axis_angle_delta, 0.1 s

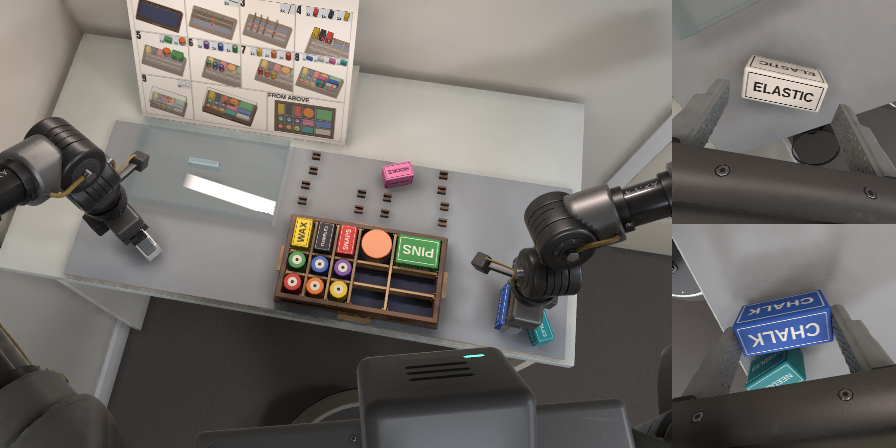R 329 -252 54, 0 0 -100, 95 -30 0, 75. L 513 402 81, -1 0 -100, -78 -63 0, 89. Base. Camera 103 57 1113, 35 -2 -93, -8 -100 -1

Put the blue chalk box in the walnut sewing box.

right position: 0.0 0.0 1.5; gripper: 6.9
left position: 0.0 0.0 0.0
base: 0.0 0.0 0.0
